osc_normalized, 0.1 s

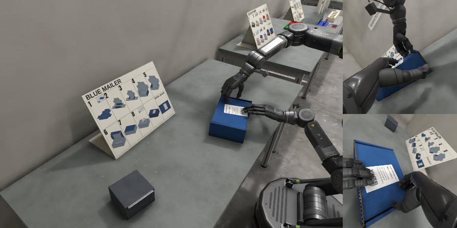R 541 -48 874, 1 1 -100, 68 73 2, 44, tips 15 17 124, 21 76 125, 4 76 125, -12 76 121, -27 79 109. L 414 2 824, 70 3 -72, -72 -5 -70, 81, tips 98 -23 89, 22 -117 119, 4 -120 123, -13 -115 119, -31 -112 97. Base. Camera 428 1034 1550, 31 -74 -60, -92 -39 1

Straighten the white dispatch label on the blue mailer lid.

[0.000, 0.000, 0.000, 0.000, 0.000, 0.000, 0.06, 0.000, 0.000, 0.000, 0.000, 0.000, 0.000, 0.000, 0.000, 0.000, 0.000, 0.000, 0.000, 0.000, 0.000, 0.000, -0.002, -0.001, -0.016, 0.000, 0.000, 0.000, -0.54, 0.018, -0.017, -0.034, 0.000, 0.000, 0.000, 0.000, 0.000, 0.000, 0.000, 0.000, 0.000, 0.000, 0.000, 0.000, 0.000, 0.000, 0.000]
